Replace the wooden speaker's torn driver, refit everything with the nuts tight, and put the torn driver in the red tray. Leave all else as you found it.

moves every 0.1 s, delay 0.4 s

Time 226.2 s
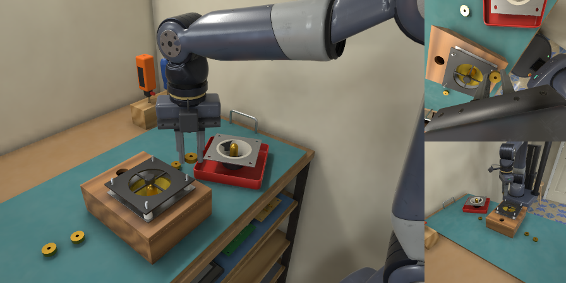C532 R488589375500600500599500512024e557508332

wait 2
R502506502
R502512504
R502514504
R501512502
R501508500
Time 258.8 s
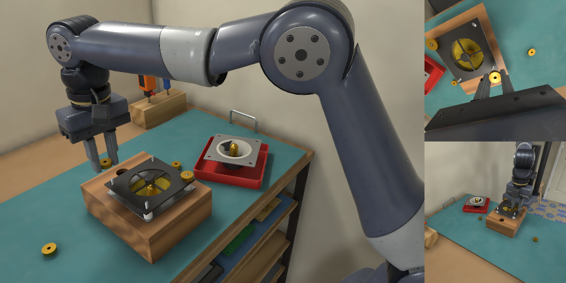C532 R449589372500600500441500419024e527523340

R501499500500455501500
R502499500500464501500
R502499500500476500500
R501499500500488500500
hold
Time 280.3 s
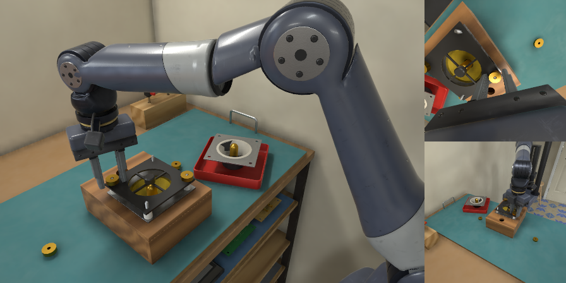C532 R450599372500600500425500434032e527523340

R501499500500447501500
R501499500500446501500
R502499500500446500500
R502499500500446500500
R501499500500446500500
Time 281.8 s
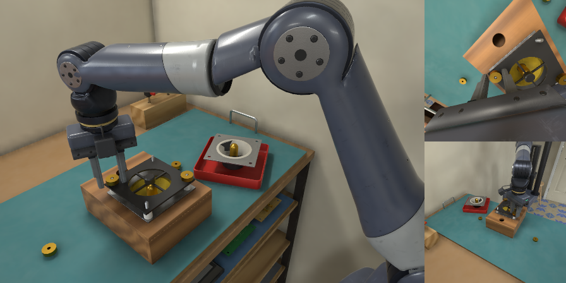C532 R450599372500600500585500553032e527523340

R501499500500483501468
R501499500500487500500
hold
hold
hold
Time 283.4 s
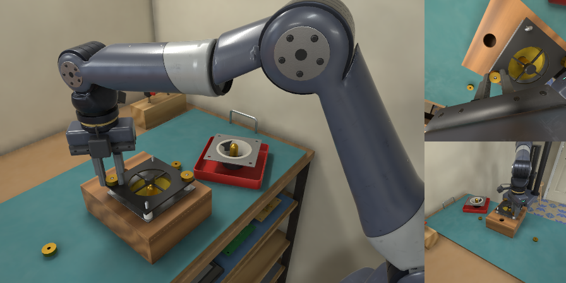C532 R450599372500600500599500484023e527523340

R501499500500552500500
R501499500500553500500
R501499500500553500500
R501499500500552500500
R501499500500552500500
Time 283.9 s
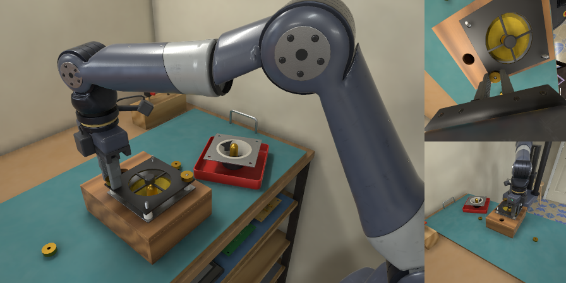C532 R450599372500600500551500414023e527523340

R501499500500552500500
R501499500500552500500
R501499500500553500500
R501499500500552500500
R501499500500552500500
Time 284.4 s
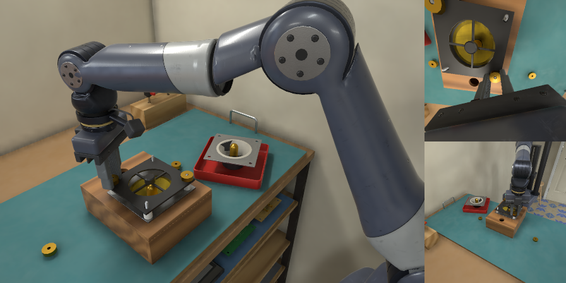C532 R450599372500600500457500410023e527523340

R501499500500553500500
R501499500500553499500
R501499500500553499500
R501499500500552500500
R501499500500553500500
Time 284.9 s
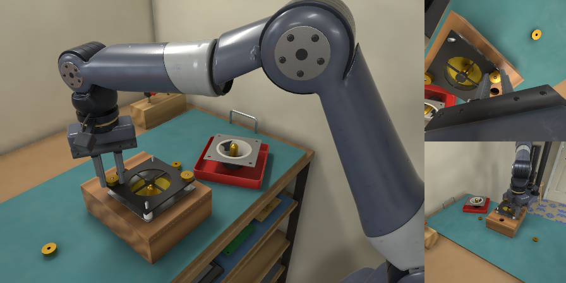C532 R450599372500600500401500485023e527522340

R501499500500551500500
R501499500500541500500
R501499500501529500500
R502499500500516500500
R502499500500506500500
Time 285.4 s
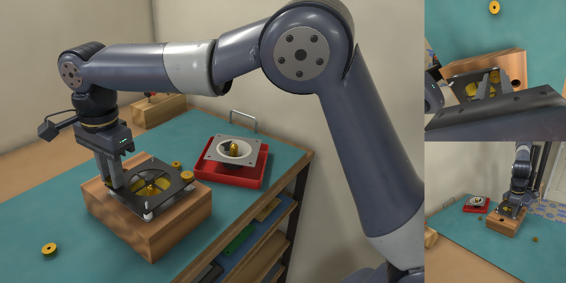C532 R450599372500600500432500573023e527523340

hold
hold
R502499500500513500500
R501499501500523500500
R501499500500517500500
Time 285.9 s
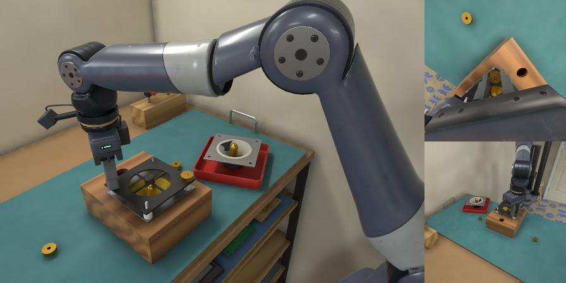C532 R450599372500600500461500592024e527523340

hold
hold
R501499500500512500500
R501499501500522500500
R501499501500517500500
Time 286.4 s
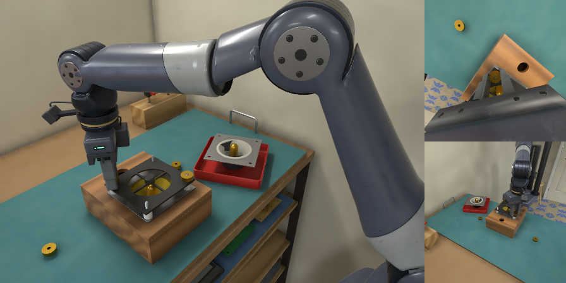C532 R450599372500600500481500598025e527523340

hold
hold
R501499500500500500514
R501499500500499500508
hold
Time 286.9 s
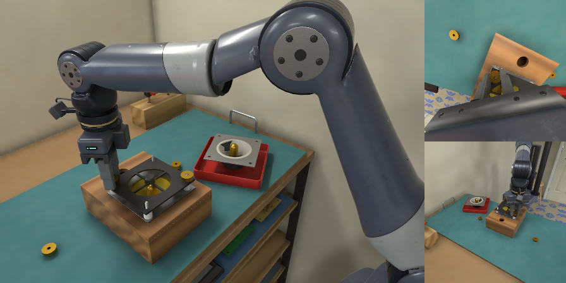C532 R450599372500600500503500600024e527523340

hold
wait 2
R502500500500498500500
R502500500500490500500
R501499500500479500500
R501499500500468501500
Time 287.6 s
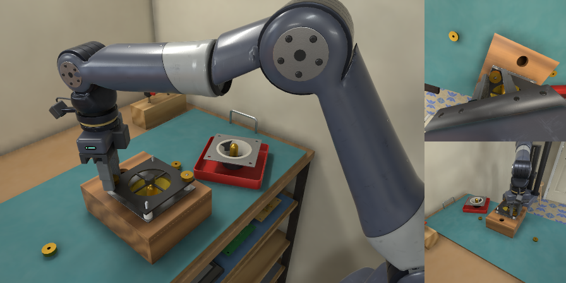C532 R450599372500600500503500600031e527523340

R501499500500460501500
R502499500500457500500
R501499500500458500500
R501499500500468500500
R501499500500478500500
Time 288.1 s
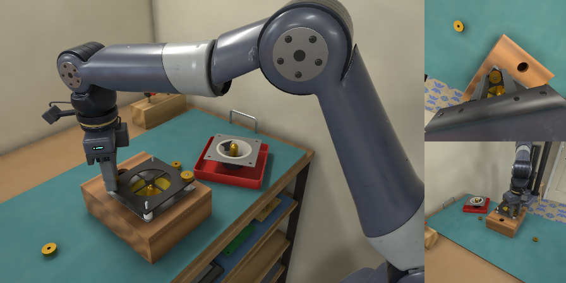C532 R450599372500600500466500594031e527523340

R502499500500489500500
hold
hold
R501499500500500500468
hold
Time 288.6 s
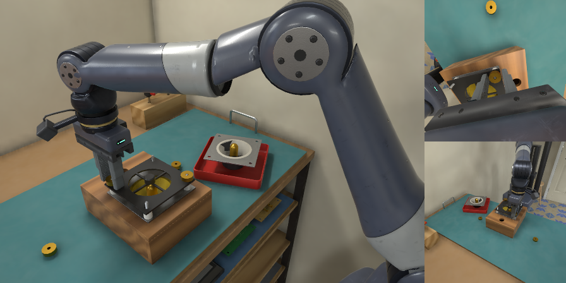C532 R450599372500600500419500559031e527523340

hold
hold
hold
hold
R501499500500512501500
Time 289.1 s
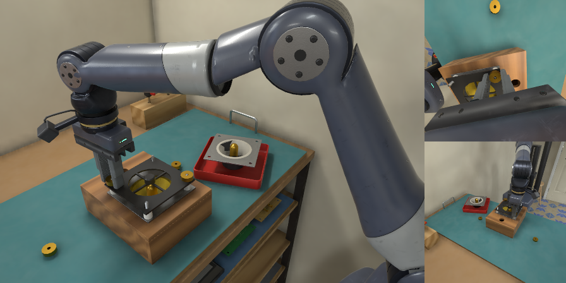C532 R451599372501600500419500558025e527523340

R501499500500521501500
R501499501500516500500
hold
hold
R501499500500511500500
R500499500500521500500
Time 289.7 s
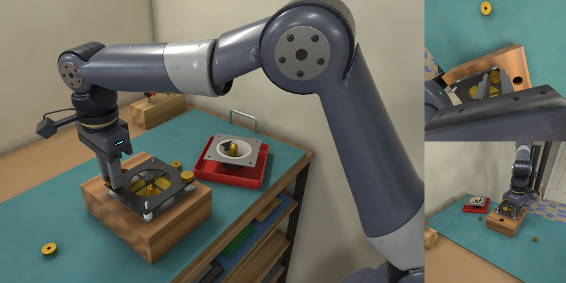C532 R451599372500600500433500574023e527523340

R500499500500517500500
hold
hold
R501499501500514501500
R501499501500523500500
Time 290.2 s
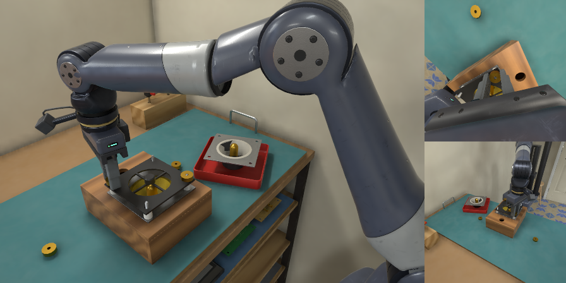C532 R450599372500600500448500585024e526523340

R501499501500517500500
hold
hold
R501499501500502500515
hold
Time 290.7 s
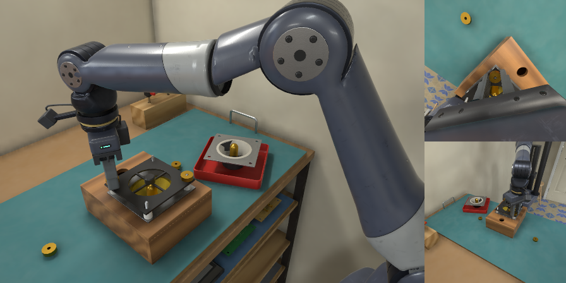C532 R450599372500600500467500594025e527523340

hold
hold
R502497500500498500500
R504484503500492500500
R507472509500485501500
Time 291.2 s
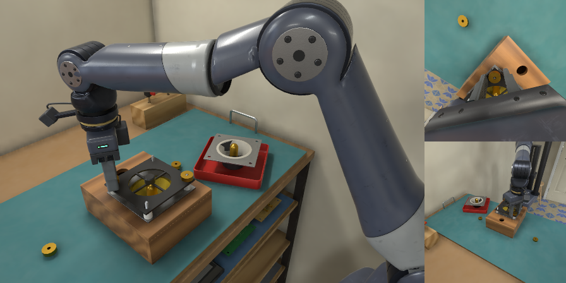C532 R450599373500600500469500595040e526523341

R516477525500481501500
R525491541500480500500
R530498549500480500500
R530499549500481500500
R530500549500481500500
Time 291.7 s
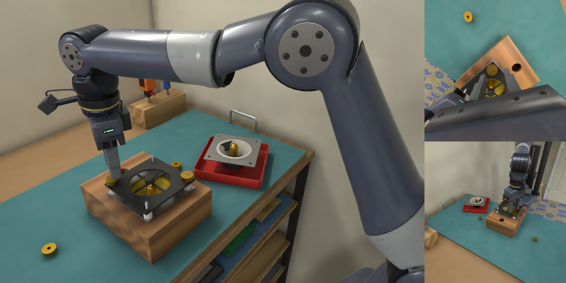C532 R453591378500600500451500587040e529521342

R529503549500481500500
R527513545500481500500
R524525539501480500500
R518538528501480500500
R511544517500480500500
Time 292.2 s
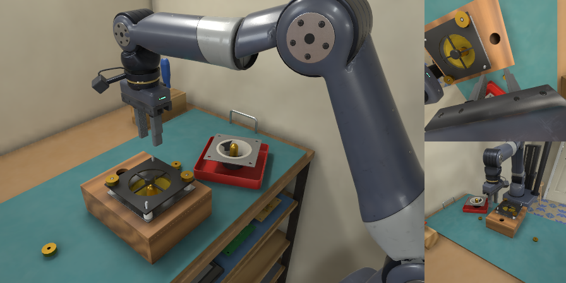C532 R469591404500600500423500564040e535522352

R505538508500481500500
R503526503501483500500
R502512500501489500500
hold
hold
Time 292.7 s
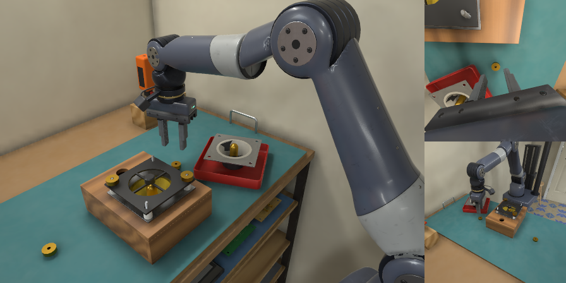C532 R477612418500600500404500529040e534527361

hold
hold
R500506500500499501500
R499514500500498501500
R500518500500498500500
R501517500500498500500
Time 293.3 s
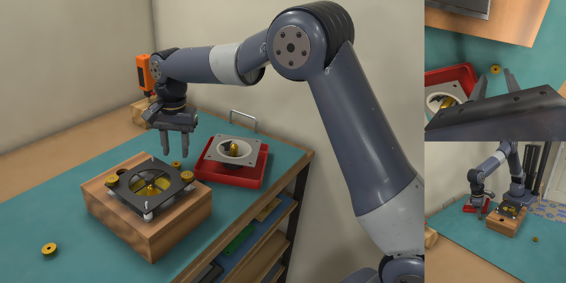C532 R477614418500600500403500522040e534527362

R501512500500498500500
R501507500500498500500
R501504499
hold
hold
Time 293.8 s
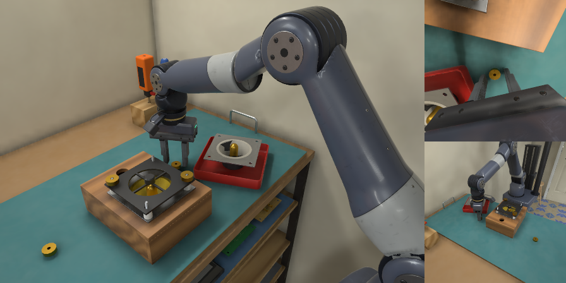C532 R477622418500600500402500519040e532530364

R501499500500500500460
hold
hold
hold
R501498499500499500500
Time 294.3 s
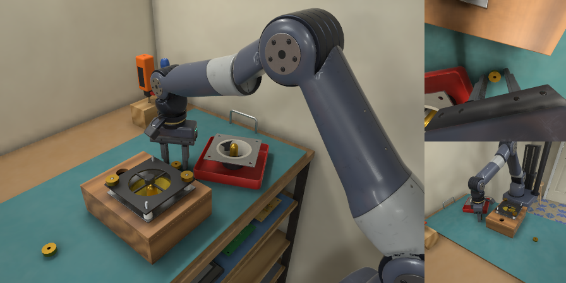C532 R477623418500600500402500518034e532530364

R501489499500492500500
R501478500500484501500
R501467500500481501500
R501461500500481500500
R501465499500481500500
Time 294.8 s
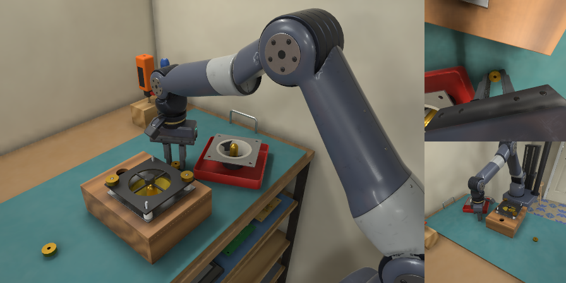C532 R477622418500600500401500513025e532530363

R501472499500482500500
R501484500500489500500
R501494500500496500500
hold
hold
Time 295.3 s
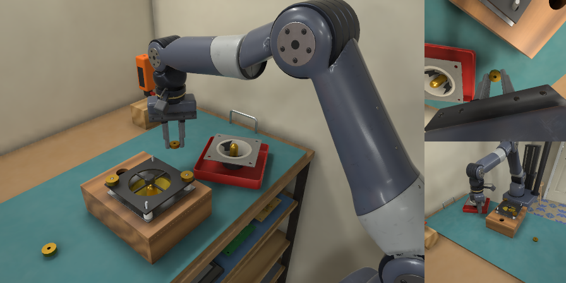C532 R477603418500600500403500475025e535526360

R500485496500492500500
R497471491500484500500
R492466477500481500500
R487471464500481500500
R483481455500480500500
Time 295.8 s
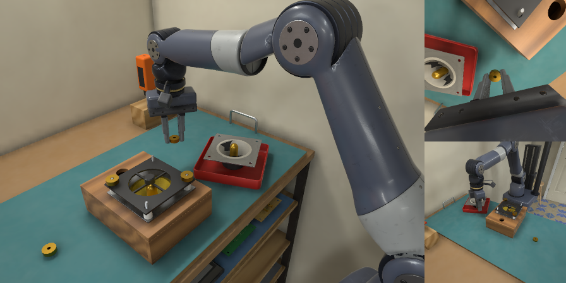C532 R477601418500600500405500469025e536525360

R482492454500481500500
R486499462499481500500
R492501476499480500500
R496501488499477500500
R499499496500473501500
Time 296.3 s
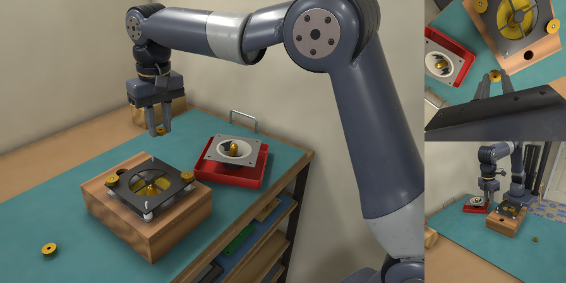C532 R469589399500600501422501437025e536520349

R501499500500465501500
R502499500500457500500
R501500500500453500500
R501499500500454500500
R501499500500464500500
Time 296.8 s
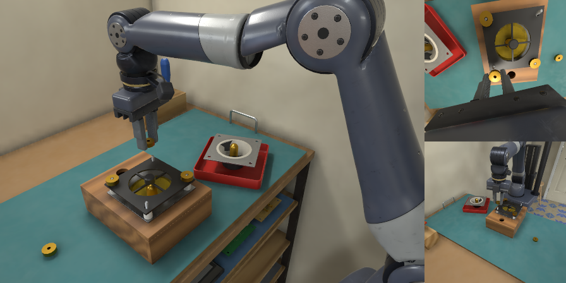C532 R466589392500600500469500405025e536519346

R501499500500475500500
R501499500500487500500
hold
hold
hold
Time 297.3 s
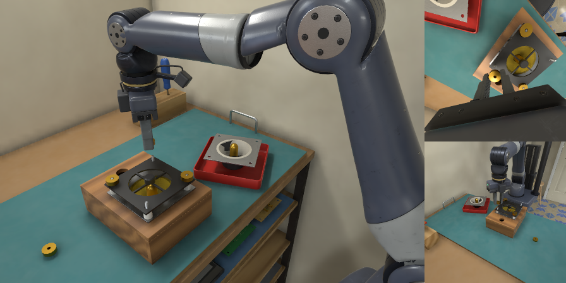C532 R466589392500600500532500405025e536519346

hold
R503506500
R504513500
R503514500
R502511499
R502508499
R501506500
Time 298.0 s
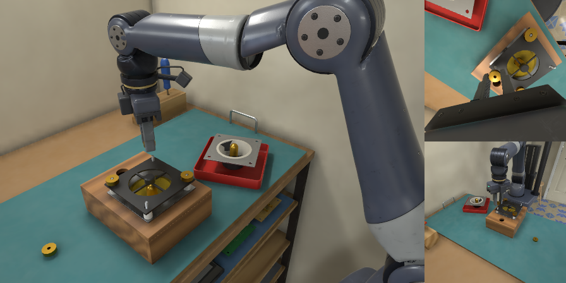C532 R467593392501600500535500406025e536519346

R501506500
R500508500
R500506500500500501500
R500503500
hold
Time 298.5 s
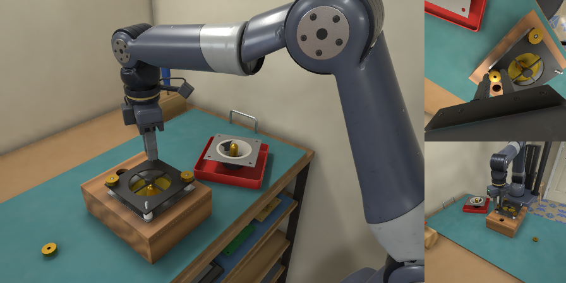C532 R467597392501600500535500406025e535519347

hold
R500502501500512500500
R500502501500526500500
R500502502500539500500
R500502502500548500500
R501502502501552500500
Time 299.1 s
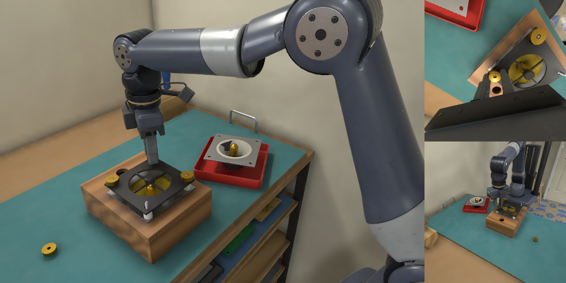C532 R467598392500600500533500406025e535519347

R501503502501553500500
R502502501500553500500
R502502501500553500500
R502502501500553499500
R502502500500552499500
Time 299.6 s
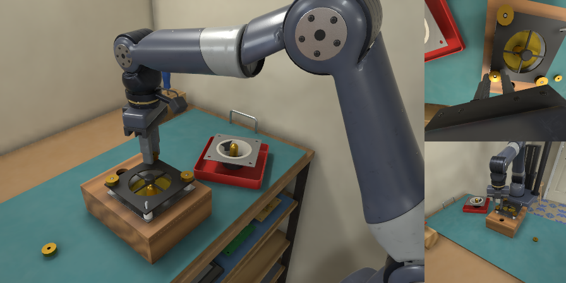C532 R467598392500600500455500410025e535519347

R502502500501552499500
R503502500501552499500
R503502499500552499500
R502502499500553499500
R502502499500552499500
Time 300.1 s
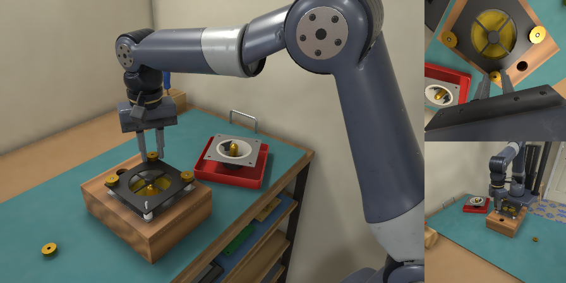C532 R467598393499600500401499487025e536519347

R502502498500553499500
R502502498500553499500
R501502498500553500500
R501502498499553500500
R501502498499550500500
